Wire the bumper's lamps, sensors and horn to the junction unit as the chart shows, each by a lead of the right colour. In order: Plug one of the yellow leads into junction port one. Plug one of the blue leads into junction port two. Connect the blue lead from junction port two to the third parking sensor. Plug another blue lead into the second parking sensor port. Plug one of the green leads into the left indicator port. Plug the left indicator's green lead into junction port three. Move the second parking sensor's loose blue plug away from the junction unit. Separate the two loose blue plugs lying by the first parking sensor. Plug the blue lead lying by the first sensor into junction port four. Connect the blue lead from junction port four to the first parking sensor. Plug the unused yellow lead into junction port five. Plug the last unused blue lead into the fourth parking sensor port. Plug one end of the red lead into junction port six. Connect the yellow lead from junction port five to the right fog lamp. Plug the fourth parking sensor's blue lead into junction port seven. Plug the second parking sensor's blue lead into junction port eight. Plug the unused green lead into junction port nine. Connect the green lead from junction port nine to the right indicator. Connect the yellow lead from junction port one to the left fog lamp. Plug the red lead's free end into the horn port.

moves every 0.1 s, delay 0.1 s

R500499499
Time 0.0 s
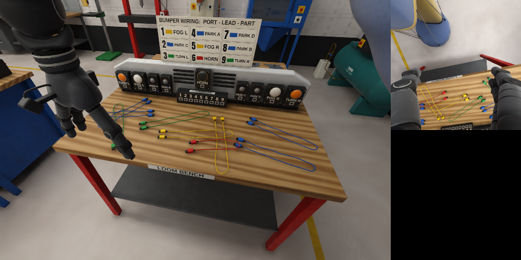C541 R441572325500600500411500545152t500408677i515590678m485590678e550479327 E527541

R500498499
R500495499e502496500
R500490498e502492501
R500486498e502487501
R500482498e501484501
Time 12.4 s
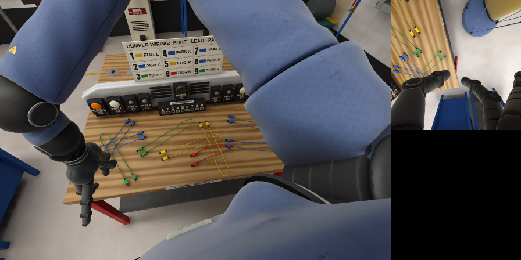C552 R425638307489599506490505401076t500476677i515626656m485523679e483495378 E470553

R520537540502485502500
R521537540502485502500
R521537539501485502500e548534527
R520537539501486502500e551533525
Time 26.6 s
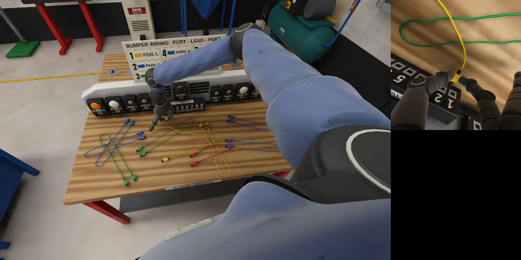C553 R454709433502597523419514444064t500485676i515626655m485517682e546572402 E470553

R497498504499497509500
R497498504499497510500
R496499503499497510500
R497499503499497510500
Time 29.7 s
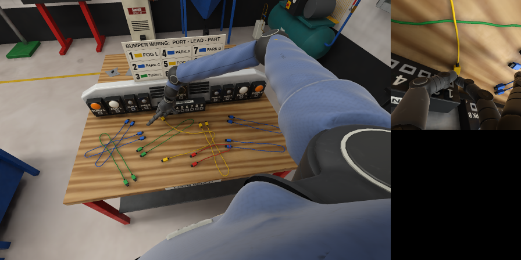C553 R449709439470594517424488436053t500491674i515626655m485508679e568576400 E470553

R500499500
R499499505500501502500e499501500
R498499511500501504500
R498498509501501504500
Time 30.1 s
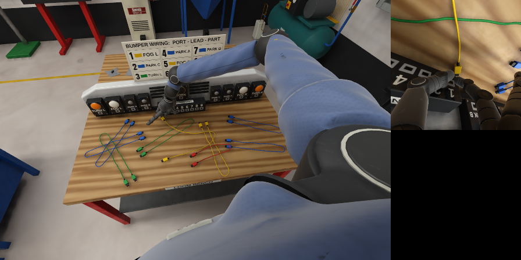C553 R448709441469593517424486436060t500484676i515626655m485507679e568576400 E470553

hold
Rt500497501
Rt500496501
Rt500495502
R501499497t500495501
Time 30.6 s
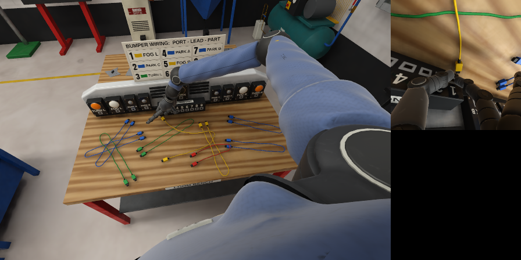C553 R448709442467592519423485438059t500485677i515626655m485507679e570576400 E470553

R502498492t500495501
R502493488t500498500
R501487485t500502499
R502477482t500504499
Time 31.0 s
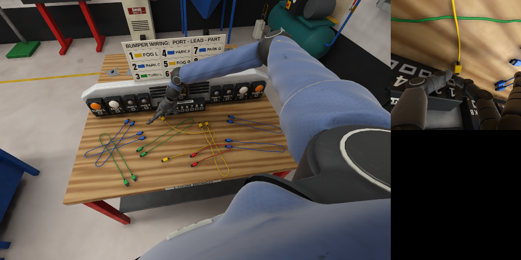C553 R449708439466592518424485437064t500480678i515626655m485507679e572576399 E470553

R502469479e510484501
R502468481
R501475485
R501486491
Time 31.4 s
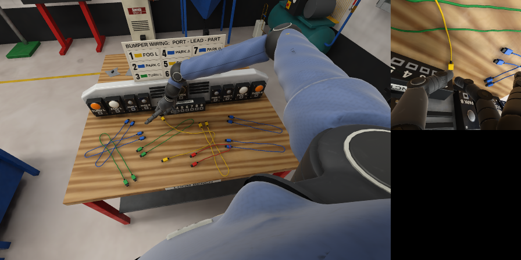C553 R450697432466592519424485437061t500483677i515626655m485507679e577570400 E470553

hold
hold
R499498499
hold
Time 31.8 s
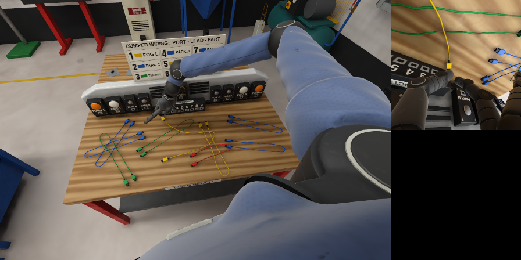C553 R450694431466592518424485437061t500484677i515626655m485507679e578569400 E470553

R500497498
R500497498
hold
R499498499
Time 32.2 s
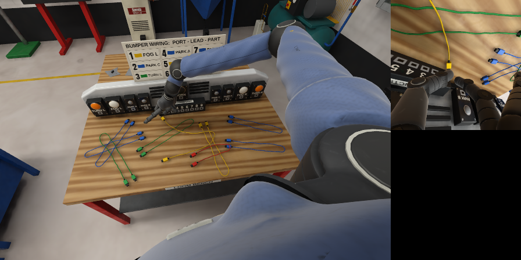C553 R450694430466592518424485437061t500484677i515626655m485507679e578568400 E470553

hold
hold
R499503502500496497500
R498508506501492494500
R497514509503488491500
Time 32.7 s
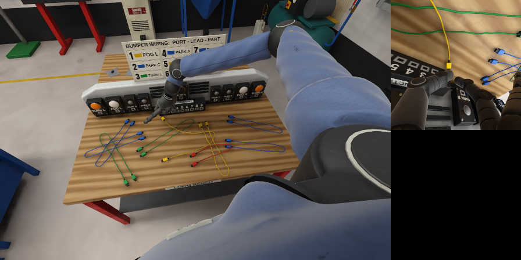C553 R450695431467593517425486435061t500484677i515626655m485507679e576568400 E470553

R496518511504485489500
R496519513505484488500
R496518512505484488500
R497514509505487491500
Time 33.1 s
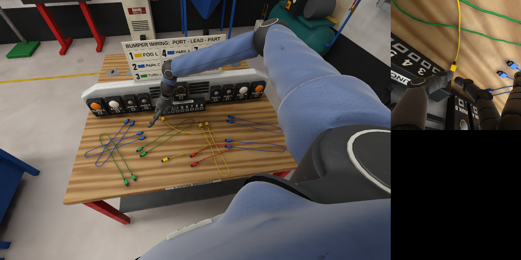C553 R449702436477596516439499421060t500484677i515626655m485507679e563568402 E470553

R498509506504491494500e476498502
R500503502503496496500e485499501
hold
hold
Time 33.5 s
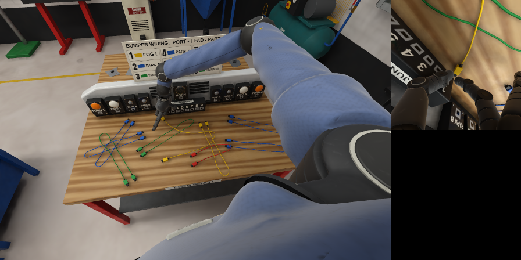C553 R448707440485597518452509413060t500484677i515626655m485507679e554567403 E470553

R499499499500500500500
Rt500492500m500508499
hold
Rt500488500
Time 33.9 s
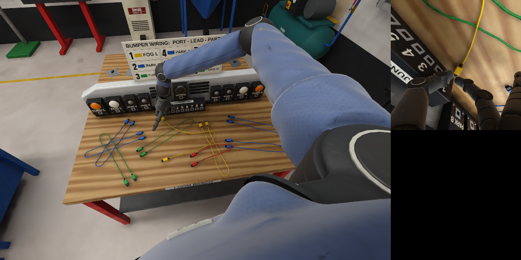C553 R448707440485597519452509413061t500483677i515626655m485508678e553567403 E470553

Rt500487500m500510501
Rt500486500
Rt500485501m500507500
Rt500486503
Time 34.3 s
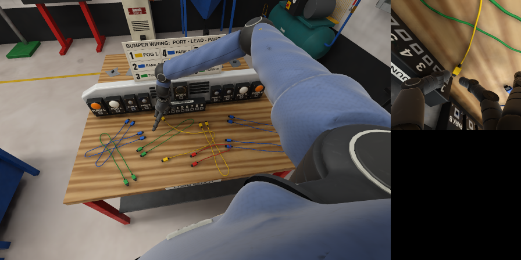C553 R448707439485597519451510413074t500476675i515626655m485519678e553567403 E470553

Rt500489505
Rt500495505
Rt500500504
Rt500504502
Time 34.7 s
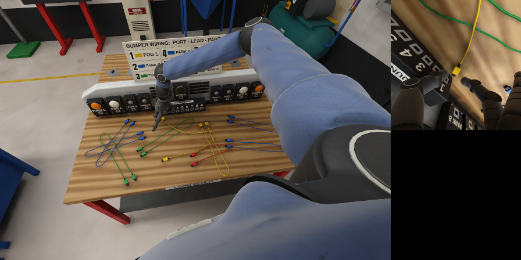C552 R448707439485597520451511413080t500472678i515626655m485523678e553567404 E470553

Rt500506500
Rt500506497
R499501499t500500496
R499506497499497500500t500492497
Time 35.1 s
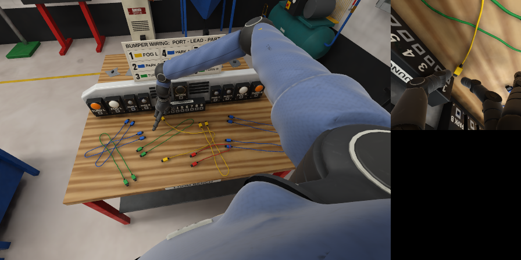C553 R448707440485597520451510413072t500480678i515626655m485523678e553567403 E470553

R499512495499496500500t500492497
R499516496t500489499
R499517499t500489501
R500515502498499501500t500489504
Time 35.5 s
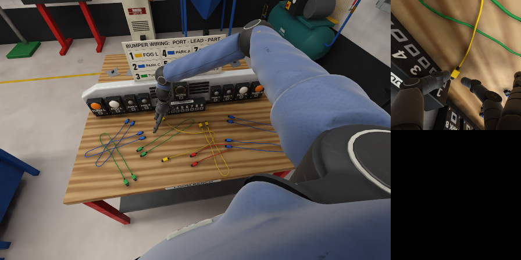C552 R448711438485597520454511412075t500476673i515626655m485523678e553570404 E470553

R501513504t500497505
Rt500507504
Rt500507503
Rt500504502
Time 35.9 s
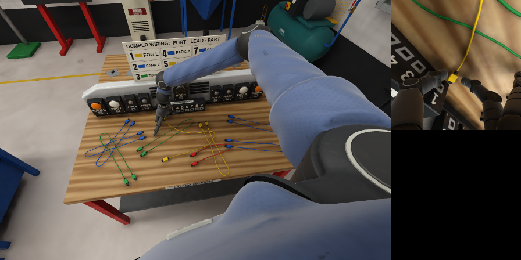C552 R448715438485596523453513413080t500472678i515626655m485523678e552573404 E470553

hold
hold
R499500502
R499499502
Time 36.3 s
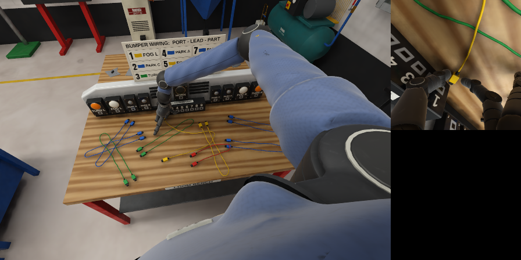C553 R448715438484596521453511413074t500478679i515626655m485523678e552572403 E470553

hold
hold
Rt500516497m500492501
Rt500520494
Rt500522491m500493500
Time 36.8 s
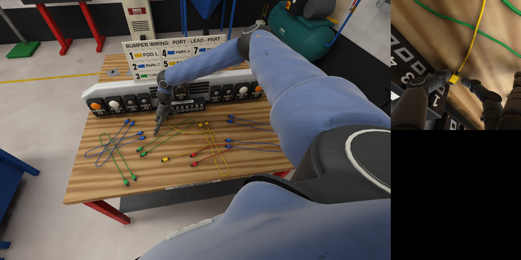C553 R448715438484597520453511412071t500480679i515626655m485522678e553572403 E470553

Rt500510493m500491498
Rt500502496m500485496
Rt500494497m500484495
R500499500t500491498
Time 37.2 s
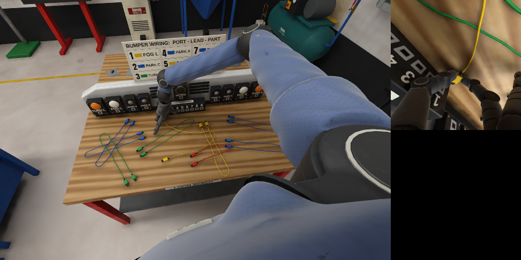C553 R448715438484597519454509412061t500490675i515626655m485522680e553572402 E470553

Rt500489499
Rt500488502m500488496
Rt500490504m500488496
hold
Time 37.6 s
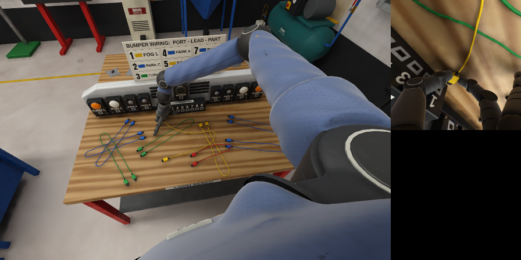C553 R448715437484597519454510412067t500481675i515626655m485514678e553573403 E470553

hold
hold
R501488504
R501479504e501487502
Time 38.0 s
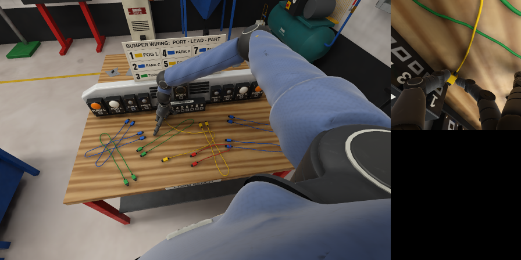C553 R448715437484597520453510412069t500476678i515626655m485510677e553573403 E470553

R500473504
R499474503
R500484500t500517497
hold
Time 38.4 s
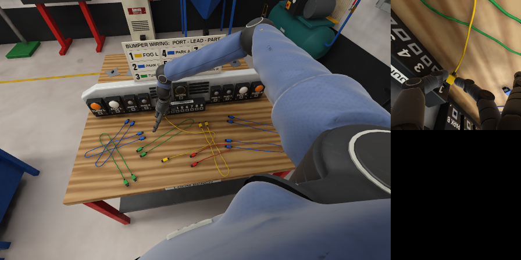C553 R448707438484597519454510412072t500472678i515626655m485507676e555567403 E470553

Rt500518496
Rt500520493
Rt500521491
Rt500521490
